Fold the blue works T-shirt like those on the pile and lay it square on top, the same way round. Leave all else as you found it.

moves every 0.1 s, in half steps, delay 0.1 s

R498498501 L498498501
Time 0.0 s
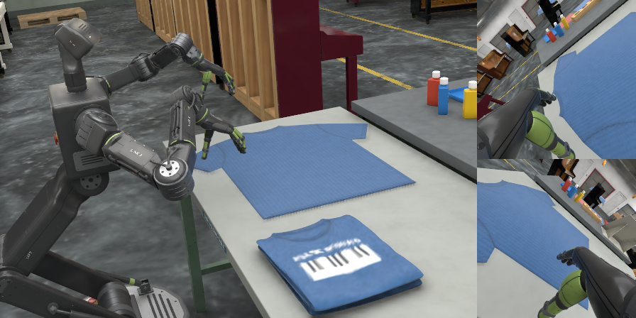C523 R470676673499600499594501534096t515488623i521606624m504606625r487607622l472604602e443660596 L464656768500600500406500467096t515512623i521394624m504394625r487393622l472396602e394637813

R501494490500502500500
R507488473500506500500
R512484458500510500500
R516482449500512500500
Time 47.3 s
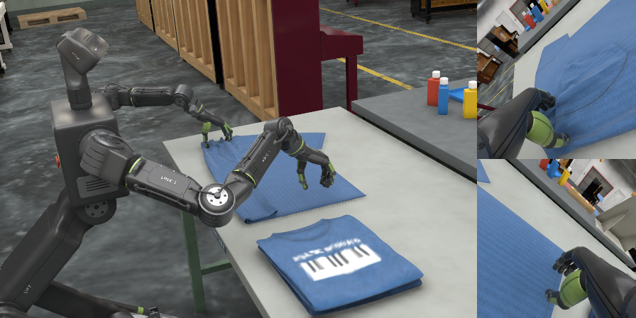C523 R537694642500600500594500534040t515519624i521574625m504575625r488575622l472577609e470671576 L459702766498600499403498475064t515487626i521409627m504407625r488407621l472405607e362654780

L491504496i500504499m500504500r500507500l500507502
L489502497i500504500m500504500r500506500l500506501
Lm500504500r500505500l500505500
L495502499i500503500r500503500
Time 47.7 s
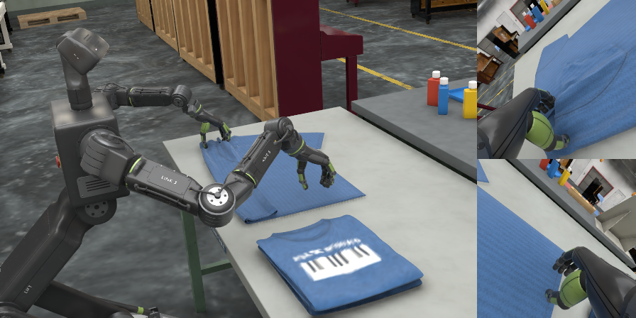C523 R537694642500600500594500534040t515519624i521574625m504575625r488575622l472577609e470671576 L457703766498600499403498475062t515488625i521412625m504411625r488415621l472413610e361654780

Lr500502500l500502500
Lt500501500m500501500r500502500
Li500502500m500501500l500501500
L496502498l500501500
Lm500501500r500501500
L496502498502500496500
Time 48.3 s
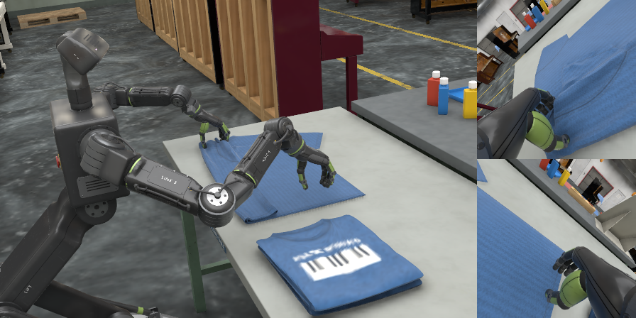C523 R537694642500600500594500534040t515519624i521574625m504575625r488575622l472577609e470671576 L457703765498600499403498475060t515489625i521413625m504414625r488419621l472417609e360654780

L495498499505500488500
L492496498505500481500l500501500
L491496496506500475500i500501500m500501500r500501500
L488498495507500473500
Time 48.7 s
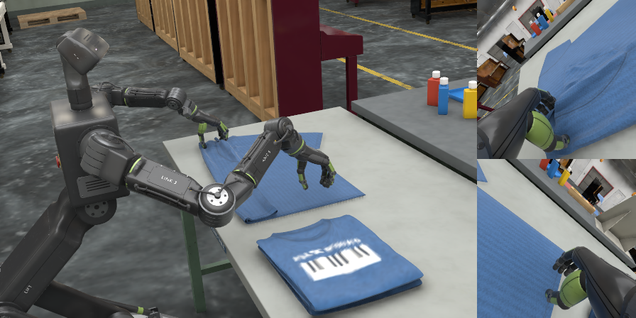C523 R537694642500600500594500534040t515519624i521574625m504575625r488575622l472577609e470671576 L457702765508600503403509475059t516489625i521415625m504414625r488420621l472418609e356653780

L484498496506500471500i500501500
L481500495507500473500t499501500i500501500r500501500l500501500
L480502493506500475500t499501500i500502500m500501500
L479502492505500481500t499502500m500502500r500502500l500502500
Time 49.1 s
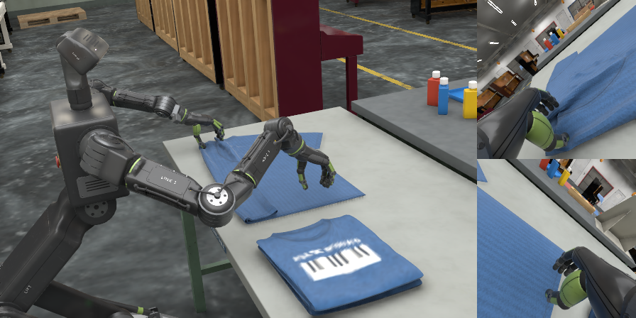C523 R537694642500600500594500534040t515519624i521574625m504575625r488575622l472577609e470671576 L454700765528596508407530476055t516485624i521416625m504415625r488421621l472419609e347648779

L477504493504502486500t499503500i500502500
L480502493501502490500t500503500i500502500m500503500r500502500l500502500
L481502495t500510500i500497500m500498500r500492500l500493500
L483502494t500526500i500485500m500486500r500482501l500482497
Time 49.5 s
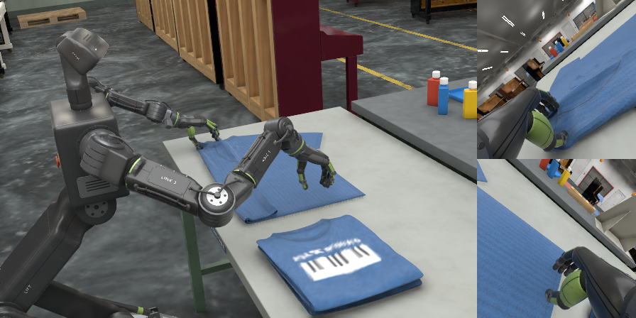C523 R537694642500600500594500534040t515519624i521574625m504575625r488575622l472577609e470671576 L451700764537592510411539477049t515482624i521418625m504418625r488423621l472421609e342644778

L484502496t500530499r500482500l500483496
L484504496t500530497r500488499
L486510496t500527495r500495499
L489510497t501524494
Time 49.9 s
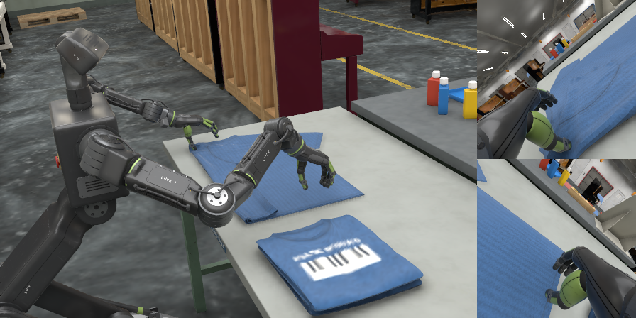C523 R537694642500600500594500534040t515519624i521574625m504575625r488575622l472577609e470671576 L448698763538592510411539478080t514499625i521403625m504404625r488403622l473405607e339641777

L493508500t501521494
Lt502517495
L498508501
Lt503508497
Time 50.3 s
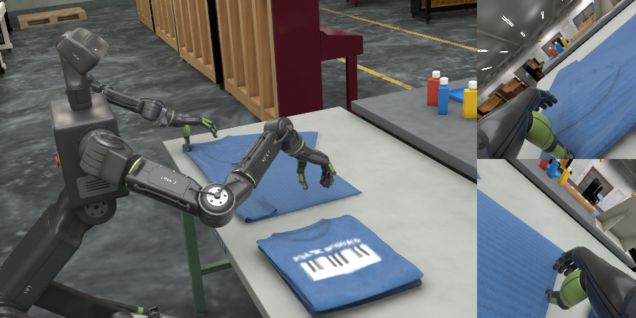C523 R537694642500600500594500534040t515519624i521574625m504575625r488575622l472577609e470671576 L447698763536593509410538478095t514513622i521403625m504403625r488402621l473405607e338640777

Lt503504498
Lt503501499
Lt503498500
L500500500t501482503i500512500m500512500r500512500l500513502
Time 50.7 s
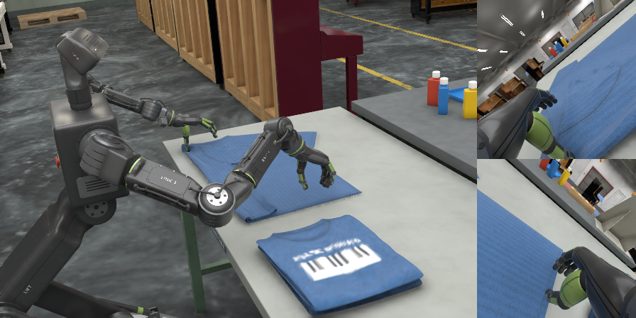C523 R537694642500600500594500534040t515519624i521574625m504575625r488575622l472577609e470671576 L447698763536593509410537478096t514515621i521403625m504403625r488402621l473405607e338640777

R498498501 L503486501t501479503
R497498502 L508472502t500480502i500512500m500512500r500512500
R496498500 L507464500t500487500i500512500m500512500r500512500l500505500
R495500499 L513470499500500500500t500488500i500511500m500511500r500511500l500505500
